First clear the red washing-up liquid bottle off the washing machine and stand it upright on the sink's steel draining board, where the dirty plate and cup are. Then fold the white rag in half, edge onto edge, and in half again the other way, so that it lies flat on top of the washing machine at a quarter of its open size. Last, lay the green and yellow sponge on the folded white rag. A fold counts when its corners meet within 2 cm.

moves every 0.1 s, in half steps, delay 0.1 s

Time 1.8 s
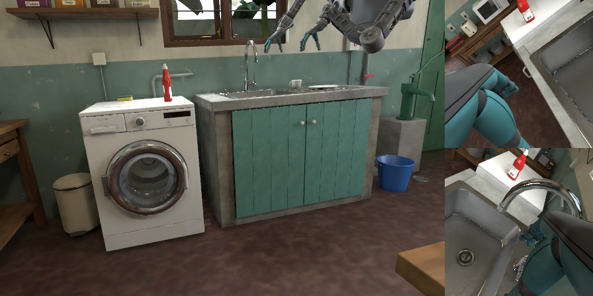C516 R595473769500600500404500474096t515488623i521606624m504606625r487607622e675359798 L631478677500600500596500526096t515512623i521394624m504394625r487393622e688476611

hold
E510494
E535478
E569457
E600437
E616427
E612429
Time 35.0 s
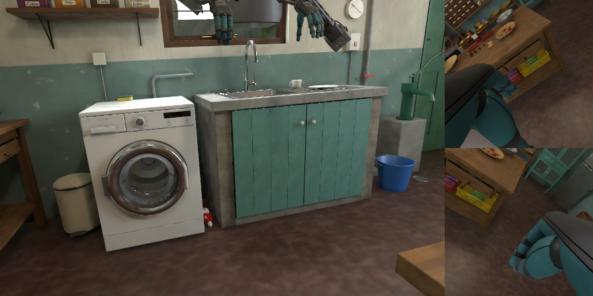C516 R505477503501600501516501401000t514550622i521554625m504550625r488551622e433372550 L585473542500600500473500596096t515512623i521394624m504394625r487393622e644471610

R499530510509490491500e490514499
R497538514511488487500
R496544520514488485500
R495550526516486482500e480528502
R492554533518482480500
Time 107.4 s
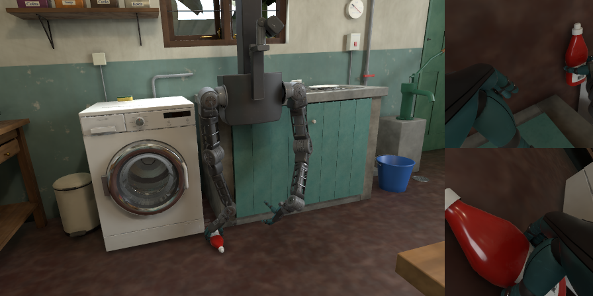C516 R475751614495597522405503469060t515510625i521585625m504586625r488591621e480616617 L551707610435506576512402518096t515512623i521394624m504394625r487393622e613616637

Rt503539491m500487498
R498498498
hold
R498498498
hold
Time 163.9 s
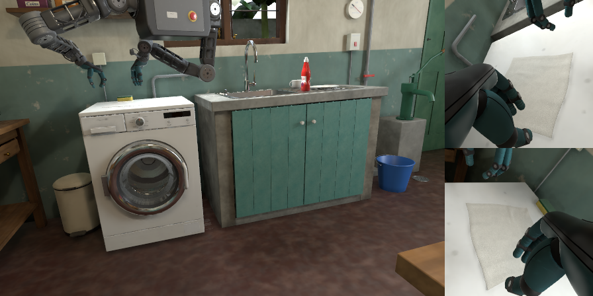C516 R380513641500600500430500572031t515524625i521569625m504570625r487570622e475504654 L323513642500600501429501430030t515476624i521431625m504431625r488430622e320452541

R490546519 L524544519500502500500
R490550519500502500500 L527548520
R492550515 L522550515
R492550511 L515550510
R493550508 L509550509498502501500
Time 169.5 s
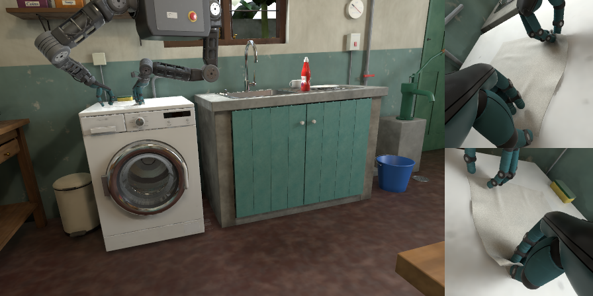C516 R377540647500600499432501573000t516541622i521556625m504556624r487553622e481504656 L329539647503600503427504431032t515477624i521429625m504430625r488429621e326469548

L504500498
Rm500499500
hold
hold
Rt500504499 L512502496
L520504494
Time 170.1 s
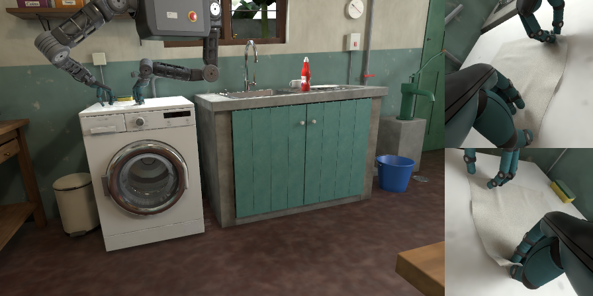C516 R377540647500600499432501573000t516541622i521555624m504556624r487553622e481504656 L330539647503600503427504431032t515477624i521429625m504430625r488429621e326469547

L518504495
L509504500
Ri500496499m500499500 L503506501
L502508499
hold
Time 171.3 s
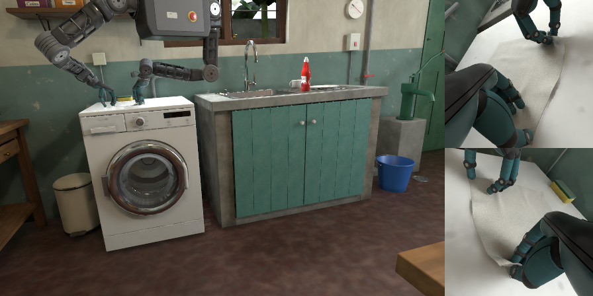C516 R377540647500600499432501573000t516541623i521555625m504555625r487552622e481504656 L332540647501600501427502431032t516476625i521429625m504430625r488429621e326469547

L502506499
hold
Ri500496499m500498499 Lt499494500i500504500m500505500r500504500
Rt500505498r500499500
Lt500493499i500504500m500505500r500504500
Ri500495498 Lt500494499i500504500m500505500r500504500
Li500504500m500505500r500504500
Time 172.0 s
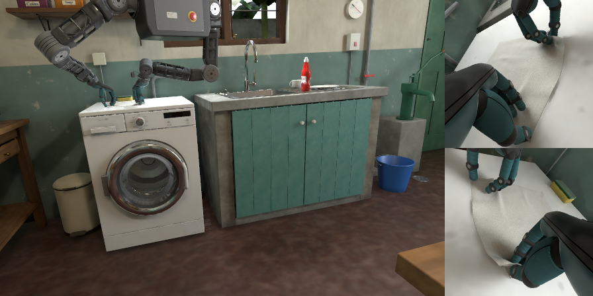C516 R377540647500600499432501573000t516541623i521555625m504555625r487551622e481504656 L332540647501600501427502431021t515471624i521434625m504436625r488433621e326469547

Lt500497500i500504500m500505500r500504500
Lt500497500i500504500m500505500r500504500
Li500504500m500505500r500504500
Lt500497500i500504500m500505500r500504500
Lt500497500i500504500m500505500r500504500
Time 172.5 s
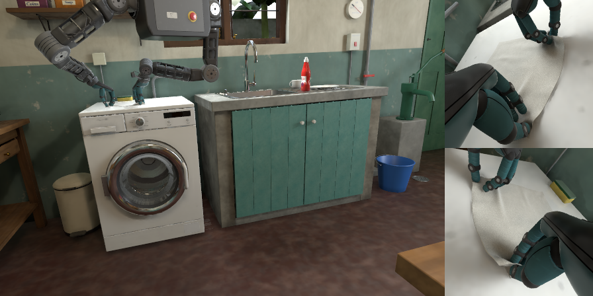C516 R377540647500600499432501573000t516541623i521555625m504555625r487551622e481504656 L332540647501600501427502431009t515466624i521440625m504444625r488440621e326469547

Lt500496500i500504500m500505500r500504500
Li500504500m500505500r500504500
Lt500496500i500505500m500506500r500504500
Lt500496500i500505500r500505500
Li500505500r500505500
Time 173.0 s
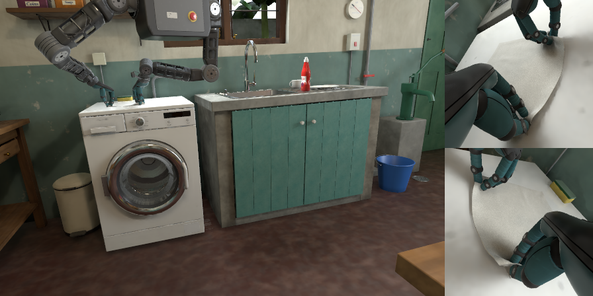C516 R377540647500600499432501573000t516541623i521555625m504555625r487551622e481504656 L332540647502600502427502431000t515461624i521447626m504451626r488446621e326469547

Lt500496500i500506499r500505500
Lt500495500m500501499r500504500
Lt500494500
Lt500493500
Lt501496499i499504499m500502500
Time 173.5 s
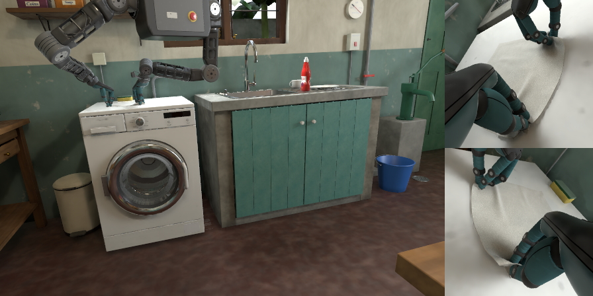C516 R377540647500600499432501573000t516541623i521555625m504555625r487551622e481504656 L332540647502600501427502431000t515458625i522451625m504452625r488453622e326469547

Lt501491497i499506498m500504499
Lt501487495i498508497m501505498
Lt501489496i499506497m501503498r500499500
Lt501500499i500494501m500493500r499492501
Lt501514500i501484501m499480502r499479502
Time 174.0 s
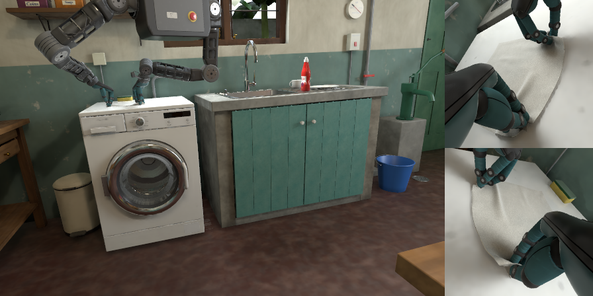C516 R377540647500600499432501573000t516541623i521555625m504555625r487551622e481504656 L332540647502600501427502431000t514456625i521453625m504453625r488452622e326469547

Lt501519500i501478501m500481501r500479500
Lt501522500i501481499m500486499
Lt501518500i499485499m501488499
Lt501514499i498491498m500490499
L500504500497500504500t501510500i499499500m500497500
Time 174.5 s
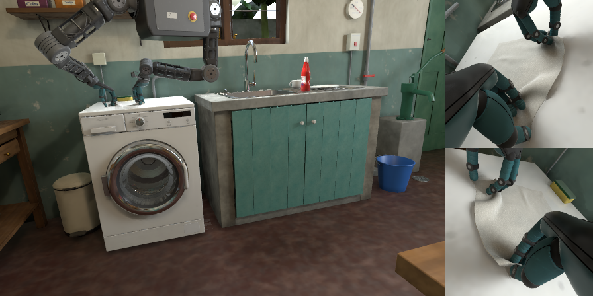C516 R377540647500600499432501573000t516541623i521555625m504555625r487551622e481504656 L332540647502600501427502431033t515477624i521428625m504429625r487430622e326469547

L498506501t500505500i500498501m500499501r500501500
Lt500491500i500502501m500502500
L499504498498500501500t501482498i500505499m500503499
L501506497t501479497i500507499m500504499
Li500507499
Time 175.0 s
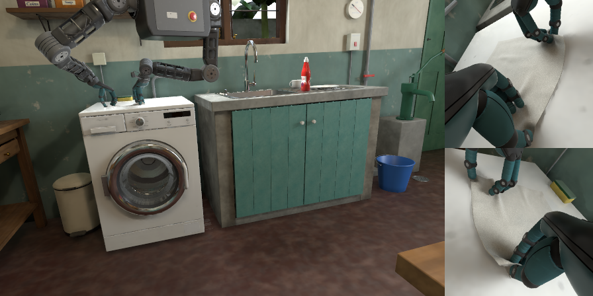C516 R377540647500600499432501573000t516541623i521555625m504555625r487551622e481504656 L332540647500600500427500431026t516470623i521429624m504430624r487431622e326469548

Lm500503500r500502500
Lt500500501r500504500
Lt499503501i500502500r500504500
Lt499505502i500500501m500501501r500503500
Lt499505502r500502500
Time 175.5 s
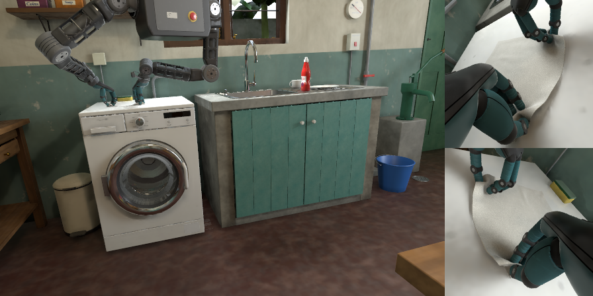C516 R377540647500600499432501573000t516541623i521555625m504555625r487551622e481504656 L332540647500600500427500431015t516463622i521433624m504433624r487435622e326469548

Lt499504502
Lr500502500
hold
Lt500499500i500501500m500501500r500502500
Lt501495498i500504499m500503499
Lt501493498i500505499
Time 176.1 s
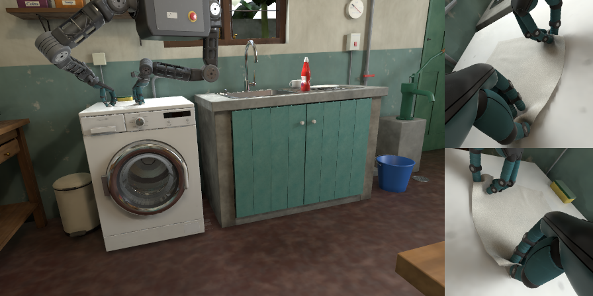C516 R377540647500600499432501573000t516541623i521555625m504555625r487551622e481504656 L332540647500600500427500431016t515465623i521433625m504435625r487438622e326469548

hold
Lm500501500
hold
Lr500501500
Lm500501500
Lt500499500i500503500
hold
Li499504499m500501500
L497506495t500499500r500501500
Lm500501500
hold
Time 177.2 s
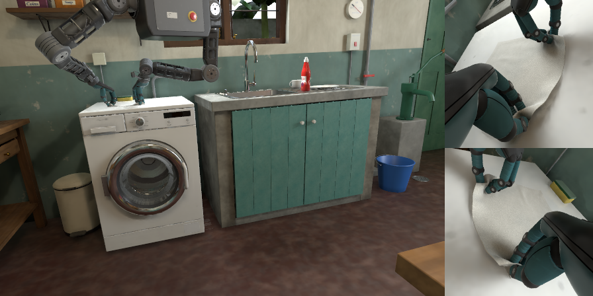C516 R377540647500600499432500573000t516541623i521555625m504555625r487551622e481504656 L332540647500600500427500431006t516458622i521436625m504439624r487440622e326469548

Li500504500r500501500
hold
Lm500501500
Lt500499500i500504499
Lr500501500
Rt500508497i499494498m500497499 Lt500496499i500506499m500502500
Rt501515494i499490496m500495498 Lt501489495i499510497m500504499
Rt502517493i499489496 Lt501487495i499511497m500504499r500501500
Rt502517493m501495498 L498504496t501490496i499510497m500504499
Lr500501500
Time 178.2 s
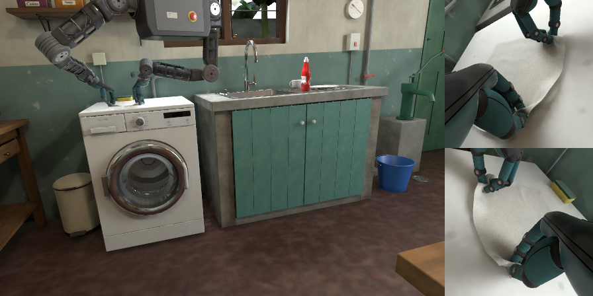C516 R377540647500600499431500573000t516542623i521556625m504554624r487551622e481504656 L332540647500600500427500431000t516452620i521439625m504442624r488442622e326469548

Ri499488495 Lt501490496i500511497r500502500
Rt501517493 Lm500504498
L497502499i499512496
R504504500 Lt501489495m500505498r500501500
hold
Ri498487495
Rr500499500
hold
Rm500495498
hold
hold
Rt502517492
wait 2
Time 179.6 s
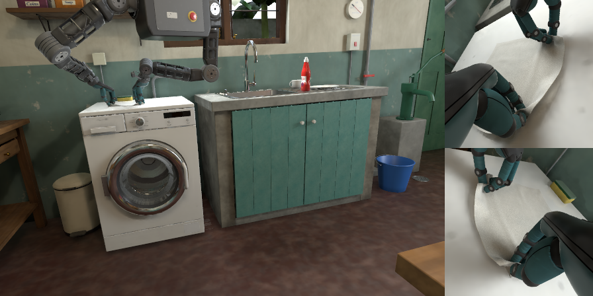C516 R377540647500600499431501573000t516543623i520556625m504553625r487550622e481504656 L332540647500600500427500431000t516452621i521439625m504443624r488445622e326469548

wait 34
R504502500 L499500498
R504490503 L500488500
R503474505 L501474502
R499462510502504499500 L499464507501498502500
R497462511501506497500 L499462512499496503500
R498464513498508496500 L501462515497494504500
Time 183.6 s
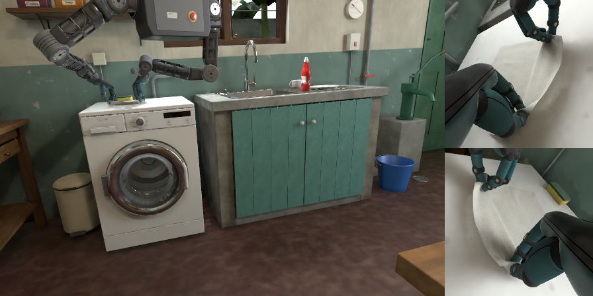C516 R377534649501600500433501574000t516543623i520556625m504553625r487550622e479504656 L332534648499600500428499430000t516452621i521439625m504443624r488445622e324467547

R498466517495508496500e481498503 L503462519496492502500
R499468523495510496500 L503466523496490502500
R499472528496512497500 L503470526497488504500
R499476528495512496500 L504474529496488505500
R502478529495512496500 L505480531495486503500i500512496
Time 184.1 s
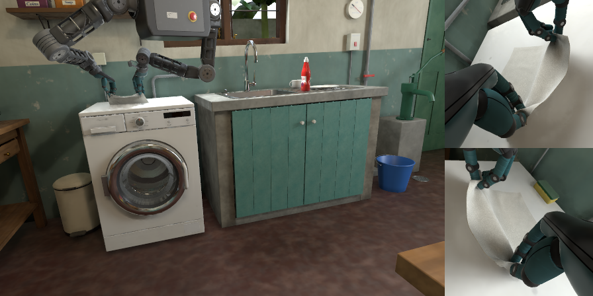C516 R377526654504600495440506580000t516543623i520556625m504553625r487550622e475504656 L333525654496600496435494424000t516452621i521439625m504443624r488445622e323467551

R501480531495514496500 L504482537495486503500
R500484534495514496500 L502484538496486505500
R498490535495514496500 L501486536496488505500i499512496
R499494537495514496500 L499490537495488503500r500501500
R501496540494514497500 L500496538495486503500
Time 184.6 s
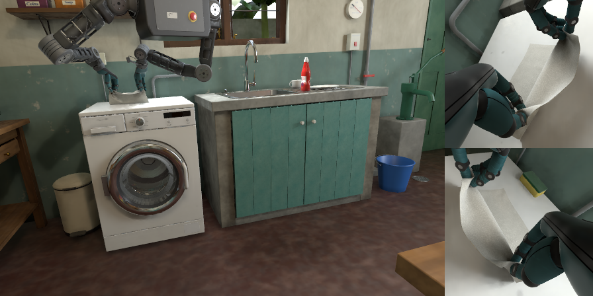C516 R377522663507599490451512586000t516543623i520556625m504553625r487550622e471503656 L333522663494599491445489417000t516453621i521439625m504443624r488445622e323471560

R501496540495512498500e493496524 L500498538496488505500t501488495
R503498526 L500500525497492504500
R501500511
hold
Li499513495m501505498
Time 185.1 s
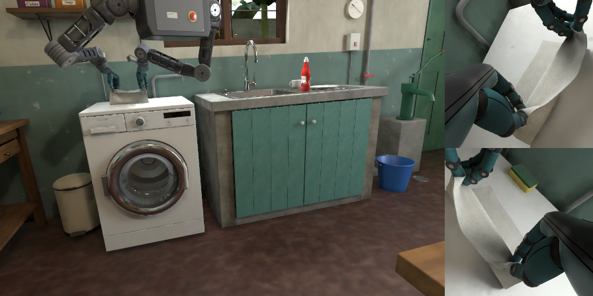C516 R377522668507599487456515588000t516543623i520556625m504553625r487550622e470503659 L333521668492599488450486414000t516452621i521439625m504443624r488446622e323473565

hold
hold
hold
hold
hold
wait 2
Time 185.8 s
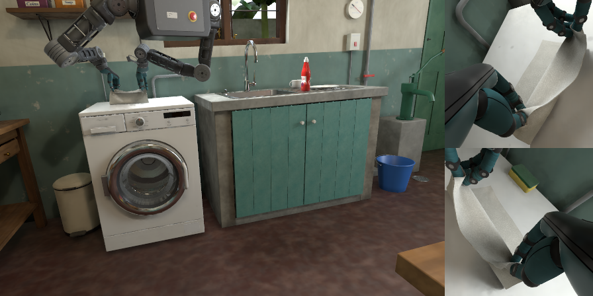C516 R377522668507599488456514588000t516543623i520556625m504553625r487550622e470503659 L333521668492599488450486414000t516452621i521439625m504443624r488446622e323473565

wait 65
Re498500508
Re496494539
R500500500e494486569
Re491480584
Re488474584
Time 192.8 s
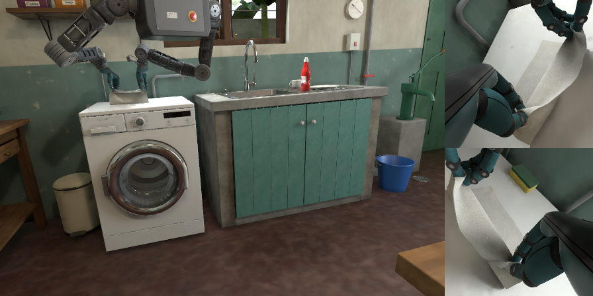C516 R377522668507599488456514589000t516543623i520556625m504553625r487550622e470500671 L333521668492599488450486414000t516452621i521439625m504443624r488446622e323473565

Re486470580
Re484464577
Re481460574
Re480456572
Re477452567
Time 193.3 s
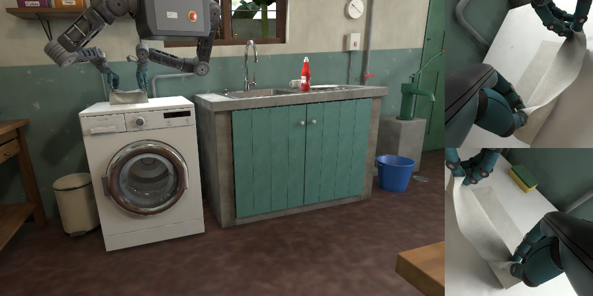C516 R377522668507599488456514589000t516543622i520556625m504553624r487550622e465491691 L333521668492599488450486414000t516452621i521439625m504443624r488446622e323473565

Ri500486495e475448563
Re473444560
Re473442555
Re470438550
Re468434547
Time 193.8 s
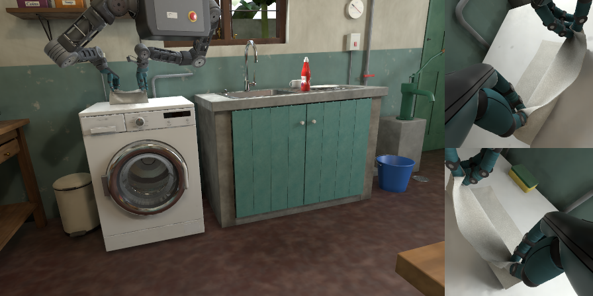C516 R377522668507599488456514589000t517543623i521556625m504553624r487550622e459476706 L333521668492599488450486414000t516452621i521439625m504443624r488446622e323473565

Re468432542
Re467428536
Re464424531
R500500500497502499500e464426526
R499500503497510499500 L502500504496490500500
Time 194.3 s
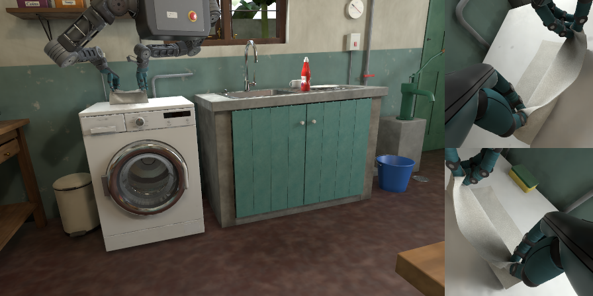C516 R377522668507599487456514589000t517543623i521556625m504553624r487550622e450458715 L333521668492599488450486414000t516452621i521439625m504443624r488446622e323473565

R501500506495520498500e494490501 L501500506493480499500
R502500504493526499500 L502500508493474499500
R501500506491528500500 L501502506494472501500
R501500506491526500500 L503502505492472502500
R500500509493526499500 L502504508491474500500
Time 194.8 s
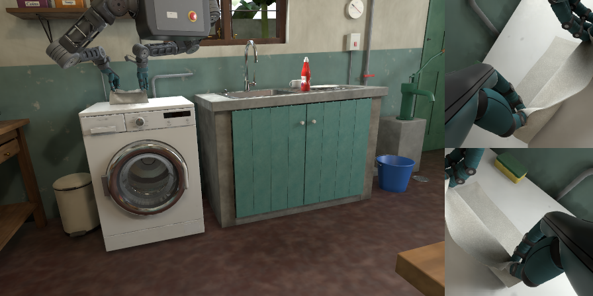C516 R377522669504598480476520595000t516543623i521556625m504553624r487550622e450459714 L334522669495598481470480407000t516452621i521439625m504443624r488446622e324475568

R500502509493528499500 L501502511493474499500
R499502510494528501500 L500502509494474501500
R501502511494526501500 L500502509494472501500
R500502513493526499500e504506500 L501504511492472502500
R500502513493526499500 L501504511492474502500
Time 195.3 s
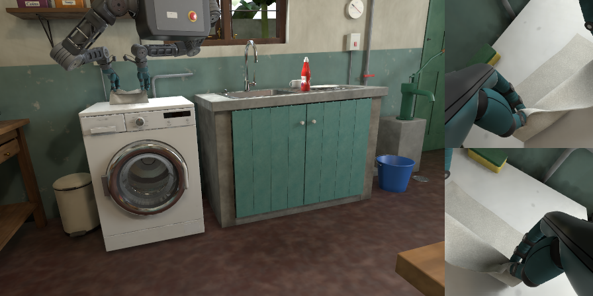C516 R377523672498596474499526596000t516543623i521556625m504553624r487550622e452462713 L334522672501596474493474404000t516452621i521439625m504443624r488446622e326477572

R499504512493528499500 L502504512491474500500
R499506512493528499500 L501504511493474499500
R499506512494526501500m500495498 L500504513494472501500
R499506514494526501500 L500506513492472502500
R499506514491526500500 L500506513491474500500
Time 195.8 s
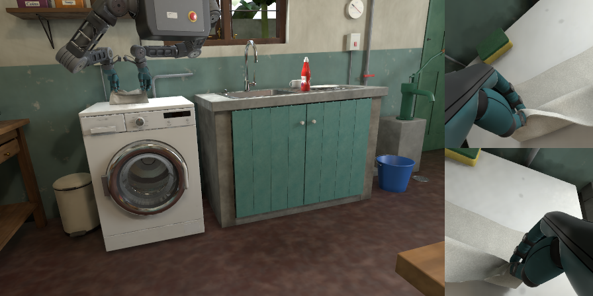C516 R377524675491595469522532592000t516543623i521556625m504552624r487550622e454465712 L335523675507594468516467407000t516453621i520439625m504443624r488446622e328480578

R500504513491526500500t502518493 L500506513494474501500
R500504513494528501500 L499506514494474501500
R500506513494528501500r500499500e509506500 L500508513493474499500
R500508516494526501500t502518492i499485494 L501508515493474499500
R501514518495526503500m501495497 L501512518493474499500
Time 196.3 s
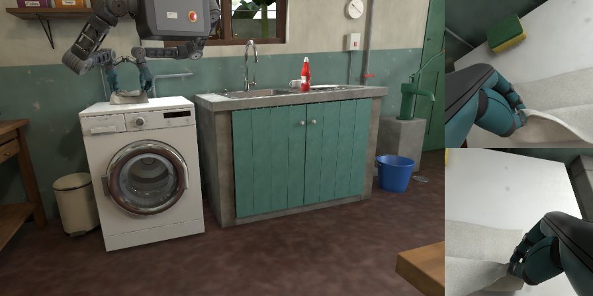C516 R376525678482592466542539582000t516544623i521556626m504552625r487549622e456468712 L335525678516592465537461416000t516453621i520439625m504443624r488446622e331482584

R504518516493526504500 L499518519492474498500
R505520518493526504500 L499522519494474497500
R502522521495526503500 L500524521494474497500
R502524524495526503500 L498526522494474497500
R502524521493524504500 L498524522494476497500
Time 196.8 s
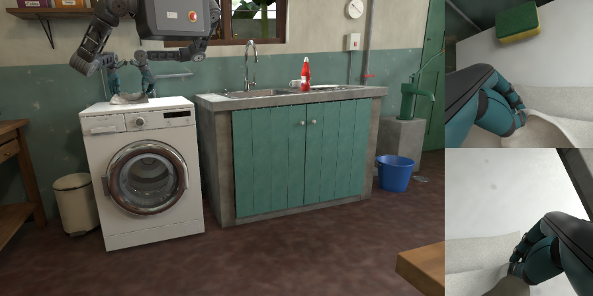C516 R377530683471590466559545568000t516544623i522556626m505553625r487549622e461472711 L335531683528589464554454429000t516453621i520439625m504443624r488446622e335484592

R501516515496516505500e517516493 L499516514497484499500
hold
hold
hold
hold
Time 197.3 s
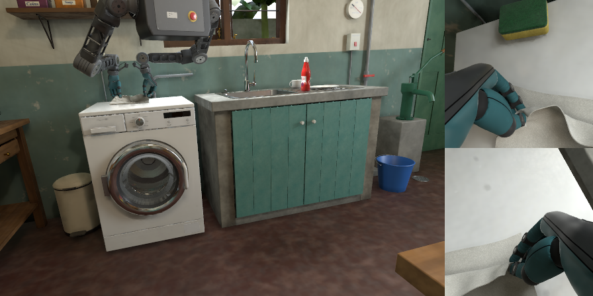C516 R377532685467588467562547562000t516544623i522556626m505553625r487549622e463474710 L335533685531588465558453434000t516453621i520439625m504443624r488446622e336485594

hold
hold
hold
hold
hold
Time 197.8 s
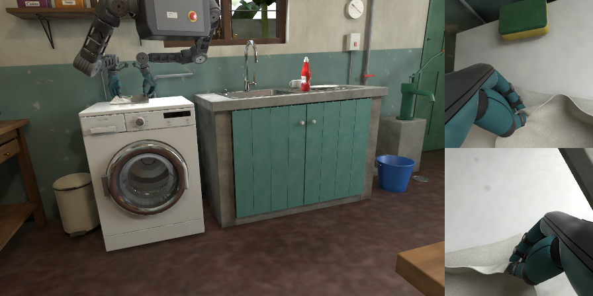C516 R377532685467588467562547562000t516544623i522556626m505553625r487549622e463474710 L335533685531588465558453434000t516453621i520439625m504443624r488446622e336485594

hold
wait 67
L500502500
R500506500 L498510501
R500514500 L496518500
R500520500 L496520500
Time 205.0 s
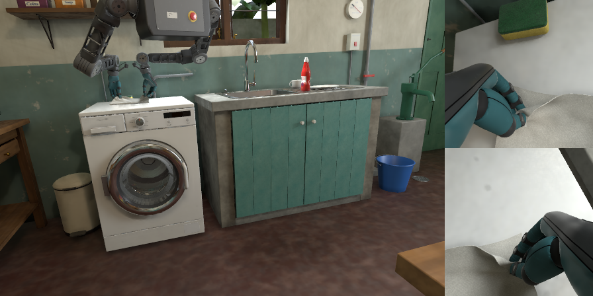C516 R377534685467588467562547562000t516544623i522556626m505553625r487549622e463474710 L335534685531588465558453433000t516453621i520439625m504443625r488446622e337485594

R500518500 L496516500
R500512500 L496510502
R500504500
hold
hold
hold
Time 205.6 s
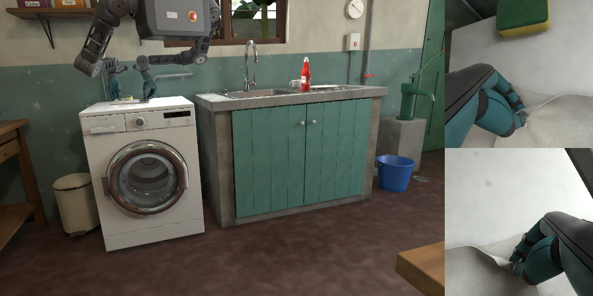C516 R377536685467588467562547562000t516544623i522556626m505553625r487549622e463475709 L334537685531588465558453434000t516453621i521439625m504443625r488446622e337485595

hold
Rt501517493i498486495m500495498 Lt501489495i500512496m500505498
Rt500506496i498495497m500502499r500507501 Lt500499499i500505498m500499499r500494500
Rt499489500i499508499m499513500r500518501 Lt499516503i500495500m500491501r500488500
Rt499479502i500515500m500516501r500520500 Lt499524503i500490500m500486501r500485500
Rt499477502i500516500m500515501 Lt499523503i500488501r500490500
Rt500487501i500509500r500507499 Lt500512501i500493501r500494500
Rt500496500i500502500m500503500 Li500498500
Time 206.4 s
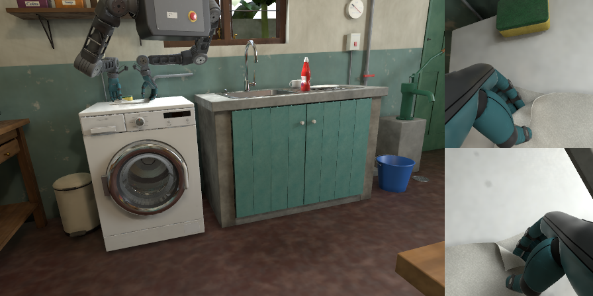C516 R377536685467588467562547562034t515522624i521572625m504571625r487570622e463475709 L334537685531588465558453434033t515477625i521429626m504429626r487430622e337485594

hold
hold
hold
hold
hold
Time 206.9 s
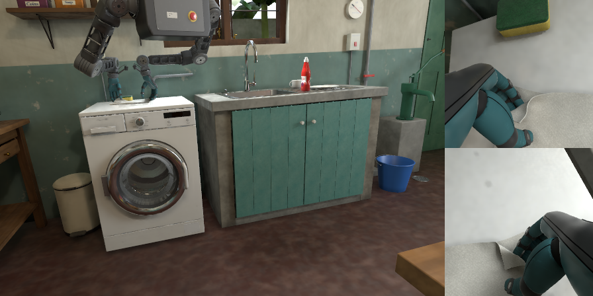C516 R377536685467588467562547562035t515522624i521571625m504571625r487571622e463475709 L334537685531588465558453434034t515478625i521429625m504429626r487428622e337485594

hold
hold
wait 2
R508500507 L493498508
R515500515 L486498517
R519498522 L482496521
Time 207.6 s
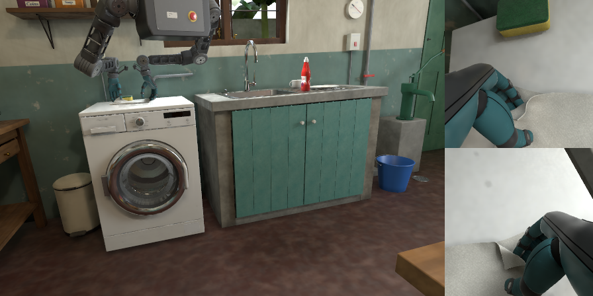C516 R378536686467588467562547562035t515522624i521571625m504571625r487571622e465475710 L333537686531588465558453434034t515478625i521429625m504429626r487428622e337485596

R519498522 L482498521
R519500519 L481498519
R519500519 L484498520
R518498520 L483496523500500500500
R517498518 L485496522
